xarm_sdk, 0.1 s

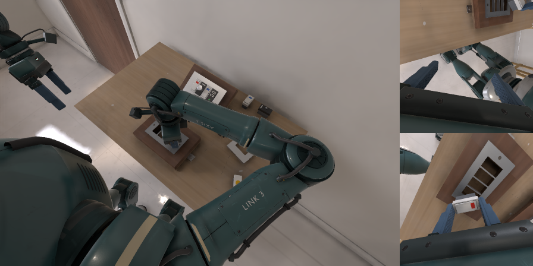R 340 -101 104, 0 0 -100, 83 56 0, 49. L 290 229 189, -14 -48 -87, -57 -68 47, 110. Base. Camera 139 -267 647, 41 16 -90, 40 -92 2
right.set_servo_cartesian([339.7, -101.4, 104.3, -179.8, -0.2, 123.7])
right.set_gripper_position(377)
left.set_servo_cartesian([290.0, 229.4, 188.8, 151.8, -10.0, -34.9])
left.set_gripper_position(850)
base.move(0.0, 0.0, 0.0)

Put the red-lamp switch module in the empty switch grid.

right.set_servo_cartesian([345.5, -84.7, 104.3, -179.8, -0.2, 114.7])
right.set_gripper_position(300)
left.set_servo_cartesian([289.9, 229.3, 188.9, 151.7, -10.0, -34.9])
base.move(-0.1, 0.0, 0.0)
